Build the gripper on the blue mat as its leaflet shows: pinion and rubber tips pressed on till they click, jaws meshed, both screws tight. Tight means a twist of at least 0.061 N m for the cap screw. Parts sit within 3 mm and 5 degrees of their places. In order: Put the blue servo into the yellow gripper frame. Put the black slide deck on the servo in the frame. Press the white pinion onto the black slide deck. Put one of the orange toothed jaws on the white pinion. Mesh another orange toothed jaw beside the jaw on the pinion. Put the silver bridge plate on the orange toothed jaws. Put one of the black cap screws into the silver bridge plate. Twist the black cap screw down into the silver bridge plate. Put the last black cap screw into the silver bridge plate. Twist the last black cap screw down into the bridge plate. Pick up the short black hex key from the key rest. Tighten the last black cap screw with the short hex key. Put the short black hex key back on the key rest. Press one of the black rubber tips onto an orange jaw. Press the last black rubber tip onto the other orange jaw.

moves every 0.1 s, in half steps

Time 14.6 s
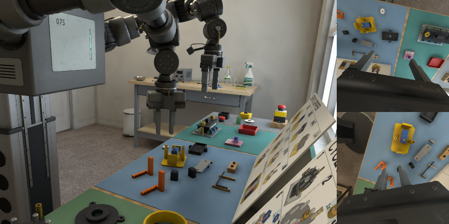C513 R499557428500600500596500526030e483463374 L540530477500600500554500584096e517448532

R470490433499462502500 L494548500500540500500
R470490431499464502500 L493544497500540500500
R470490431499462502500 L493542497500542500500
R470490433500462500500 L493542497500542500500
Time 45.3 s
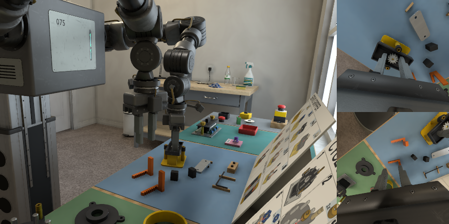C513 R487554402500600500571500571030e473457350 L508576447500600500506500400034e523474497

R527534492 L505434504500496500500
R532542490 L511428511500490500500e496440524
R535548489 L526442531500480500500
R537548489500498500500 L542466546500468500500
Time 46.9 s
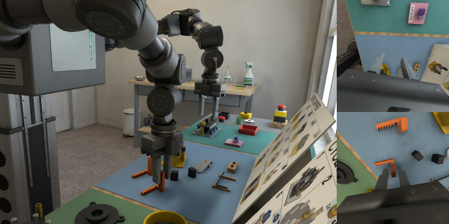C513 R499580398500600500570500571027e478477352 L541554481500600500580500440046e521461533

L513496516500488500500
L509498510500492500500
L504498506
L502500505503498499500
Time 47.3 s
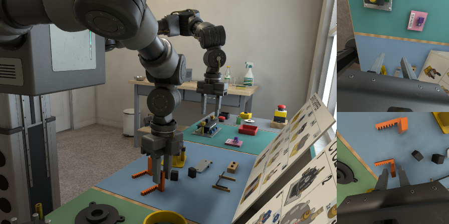C513 R499580398500600500570500571027e478477352 L543554483500600499583500445046e521461535

hold
hold
hold
hold
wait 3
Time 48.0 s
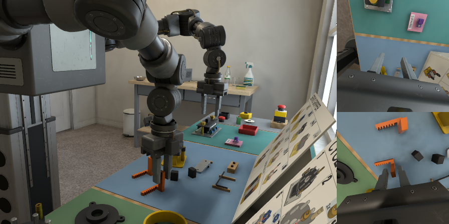C513 R499580398500600500570500571027e478477352 L543554483500600500584500445046e521461535

hold
R502500501500500500493
R503498503500500500473
hold
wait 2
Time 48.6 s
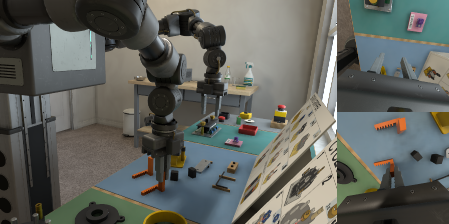C513 R499580399500600500570500571009e478477352 L543554484500600500584500445046e521461535

hold
hold
R499486497500508500500
R497470497500516500500
R499450497500528500500
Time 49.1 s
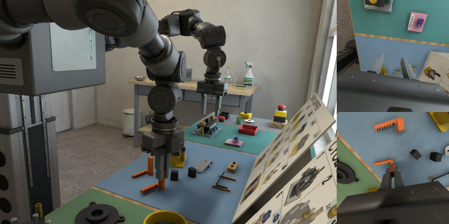C513 R499578398500600500573500568009e477475352 L543554483500600500584500445046e521461535

R498440499500536500500
R500442504500540500500
R502454510500540500500
R502474516500540500500
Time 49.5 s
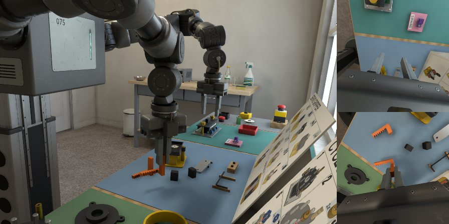C513 R499567399500600500588500548009e476469350 L543554483500600500584500445046e521461535

R504488521500540500500
R505494524500542500500
R505496524500540500500
R503496523500540500500e509496521
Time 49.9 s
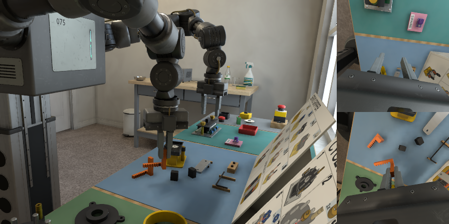C513 R500565404500600500598500519009e478469354 L543554483500600500584500445046e521461535

R503498525500540500500e510500524
R503496523500540500500
R503496523500540500500
R504494521500540500500
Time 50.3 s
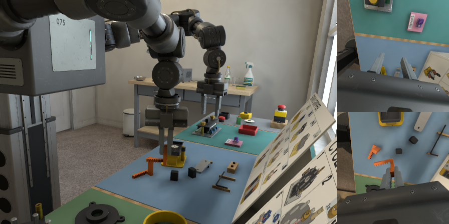C513 R501565408500600500600500495009e479470357 L543554484500600500584500445046e521461535

R503494523500542500500
R503492523500542500500
R503492525500540500500e507490525
R503494525500540500500e506480526
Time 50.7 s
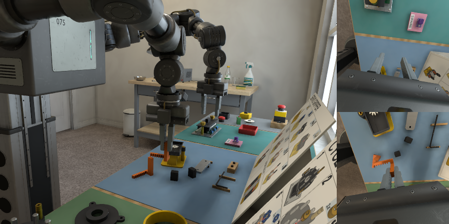C513 R501563412500600500595500468009e480470361 L543554483500600501584500445046e521461535

R505494524500540500500e506484526
R503494523500542500500e506496522
R505494524500540500500
R503494523500540500500
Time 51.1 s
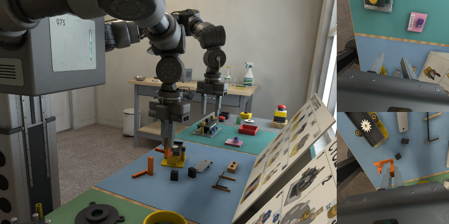C513 R502562417500600500583500444009e482468365 L543554484500600500584500445046e521461535

R504494521500540500500
R503494523500542500500e505492524
R503494523500540500500e504480528
R503494525500540500500
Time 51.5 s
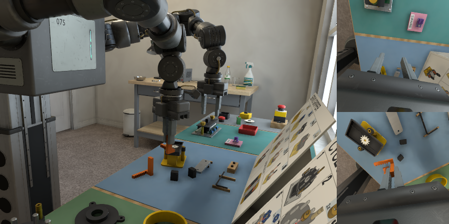C513 R503561421500600500564500423009e483467370 L543554483500600500584500445046e521461535

R503494523500540500500
R503496523500542500500
R504498521500542500500
R503498523500540500500e503492523
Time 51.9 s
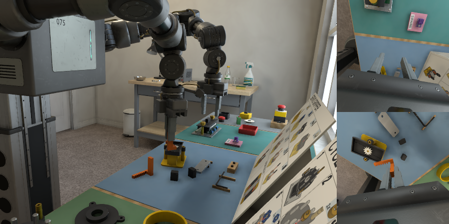C513 R503560426499600500541500409009e484468373 L543554483500600501584500445046e521461535

R503496523500540500500e502484527
R503494523500540500500e502484527
R504496521500540500500e503500519
R508502523501540498500
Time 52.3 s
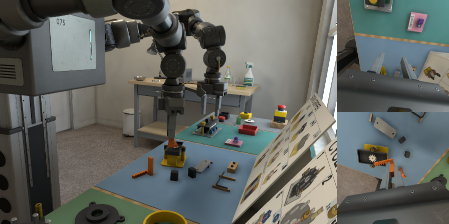C513 R504560431499600500512500401009e484466379 L543554484500600500584500445046e521461535

R509506525501542498500
R510508532500540500500
R509510534500538500500
R506516526500526500500
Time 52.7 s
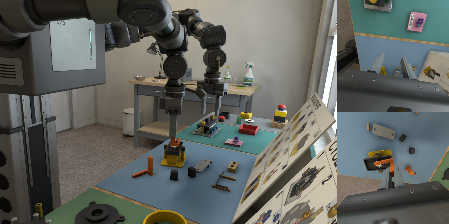C513 R506561436500600500488500401009e485469383 L543554483500600501584500445046e521461535

R502518516500514500500
R500516506500506500500
R499512502
R499508502500502500500
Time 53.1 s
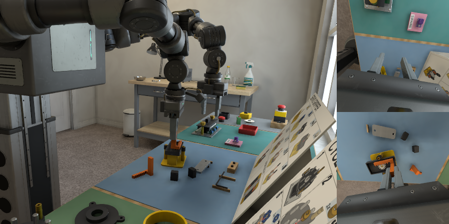C513 R506564438500600500481500402009e486472386 L543554483500600501584500445046e521461535

hold
R499502502
hold
hold
hold
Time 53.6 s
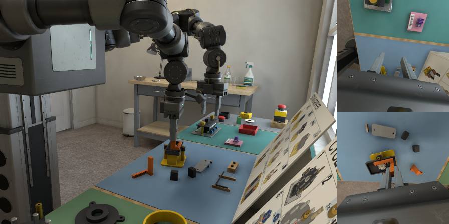C513 R506565438500600500481500402009e486473386 L543554484500600500584500445046e521461535

hold
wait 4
R500502500
R499502502
R497504503
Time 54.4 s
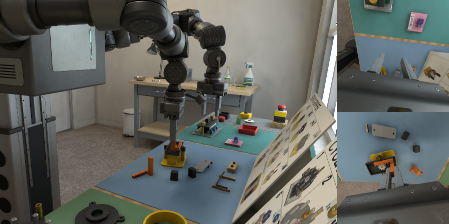C513 R506565438500600500481500402009e486473386 L543554483500600500584500445046e521461535

hold
hold
R500500500
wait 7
R500502500
R501502503
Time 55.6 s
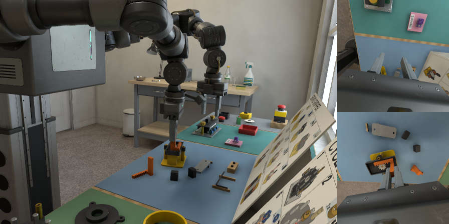C513 R506566439500600500481500402009e486473386 L543554484500600500584500445046e521461535

R502504501
hold
R500504500
hold
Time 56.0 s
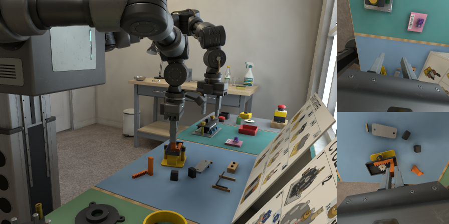C513 R506566439500600500481500402009e486474387 L543554484500600500584500445046e521461535

R500504500
R500502500
R500502500
hold
hold
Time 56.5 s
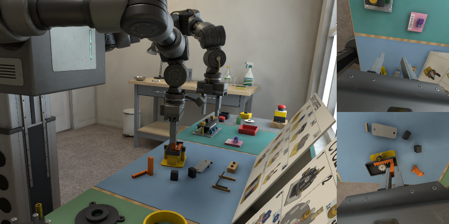C513 R507567439500600500481500402009e486474387 L543554484500600500584500445046e521461535

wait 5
R498502499
hold
R498504499
R501506498
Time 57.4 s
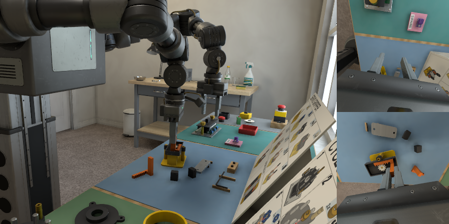C513 R506568439500600500481500402009e486474387 L543554483500600500584500445046e521461535

R500506500
R498506499
hold
hold
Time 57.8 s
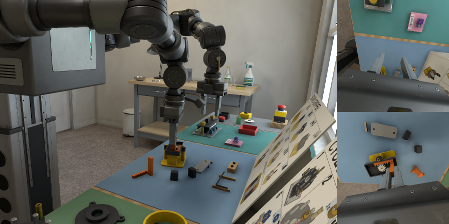C513 R506568439500600500481500402009e486475387 L543554484500600500584500445046e521461535

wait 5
R500502500500500500515
R500502500500500500513
hold
hold
hold
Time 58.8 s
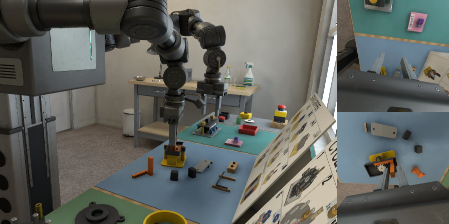C513 R506569439500600500481500402022e486475387 L543554483500600500584500445046e521461535

hold
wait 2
R498482499500500500504
R498464499500502500506
R496448498500504500500
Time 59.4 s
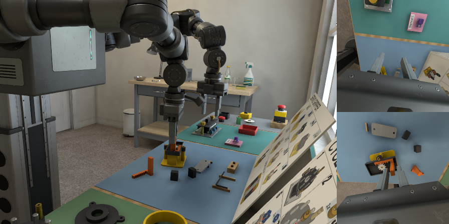C513 R506566439500600500480500402028e486473386 L543554483500600500584500445046e521461535

R492448494500508500500e493452495
R481466483500518500500e492454484
R471488471500530500500e493476469
R464506461500538500500e495500455
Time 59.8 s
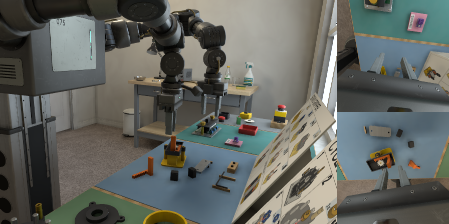C513 R503559436500600500469500405028e485466383 L543554484500600500584500445046e521461535

R463510454500538500500
R463512454499538502500
R464512457499538502500e493500456
R464512461500540500500e491490464
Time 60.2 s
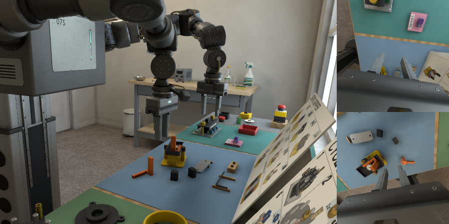C513 R496561427500600500446500416028e484467373 L543554483500600500584500445046e521461535

R466514462500538500500e491494464
R471526471500530500500e496516468
R479544478499520502500e501536481
R488564488e506550492
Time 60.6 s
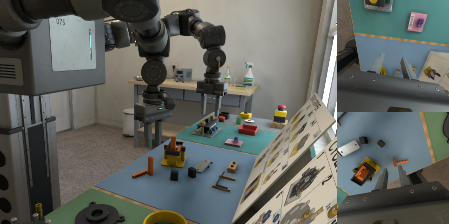C513 R491566422500600500430500429028e483470368 L543554483500600500584500445046e521461535

R496572494e506556500 L500500500
R499560497500500500500e504554502
R500540500e502544496
R500524500e501528498
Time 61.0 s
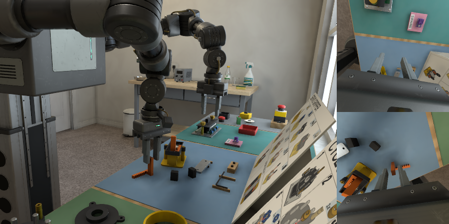C513 R490577421500600500429500430028e483480368 L543554484500600500584500445046e521461535

R499514502
R499506502
R499504502
R500502500
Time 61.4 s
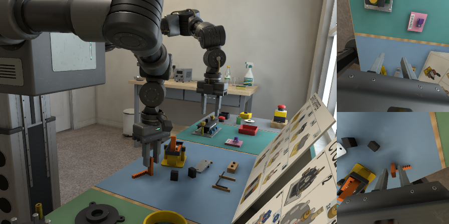C513 R490579421500600500429500430028e484482368 L543554483500600500584500445046e521461535

hold
hold
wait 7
R500500500500500500492
R498498499
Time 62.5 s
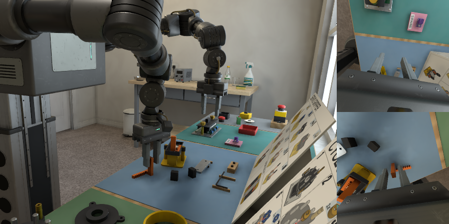C513 R490580421500600500429500430028e484482368 L543554483500600500584500445046e521461535

hold
hold
hold
R499500502500500500480
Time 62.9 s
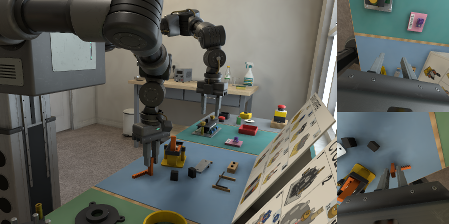C513 R490579421500600500429500430020e484481368 L543554483500600500584500445046e521461535

hold
hold
hold
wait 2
R501484498
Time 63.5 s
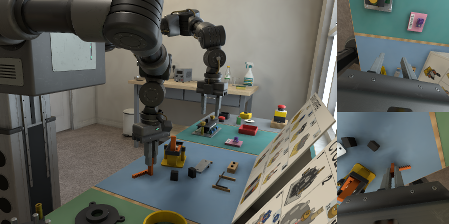C513 R490579421500600500429500430009e484482368 L543554483500600500584500445046e521461535

R501466498
R499440497
R497426501
R502426512500496500500
